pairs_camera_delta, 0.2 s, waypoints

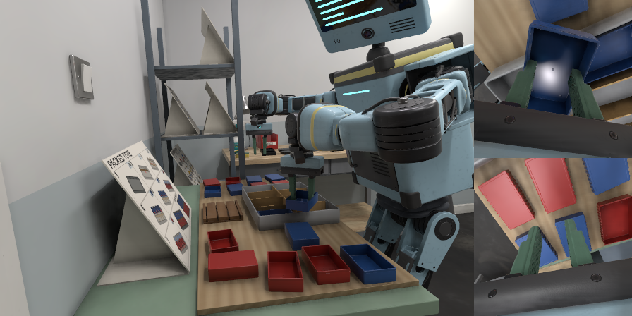R 98 -27 1188, 5 99 16, -100 4 5, 29. L 187 115 793, 5 99 16, -86 -4 50, 40. Base. Camera 344, -5 -99 -16

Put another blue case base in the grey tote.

R: position x=+0 y=+0 z=+0 | L: position x=-13 y=-2 z=+16 rotation rx=+0.4 ry=+8.4 rz=+1.4 grip=+5 | base forward=+0 left=+0 turn_left=+0.0
